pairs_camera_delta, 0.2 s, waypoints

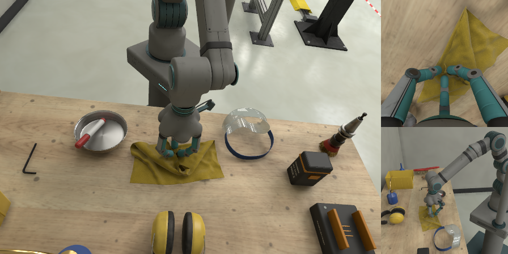R -45 68 754, -14 63 76, 14 77 -62, 16, tips 0 -18 179, 16 9 179, -15 9 179. Camera 654, 15 -61 -78

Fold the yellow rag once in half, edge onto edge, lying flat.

position x=+0 y=+0 z=+0 grip=+6 thumb thumb_x=+0 thumb_y=-3 thumb_z=+0 index index_x=+3 index_y=+2 index_z=+0 middle middle_x=-4 middle_y=+2 middle_z=+0
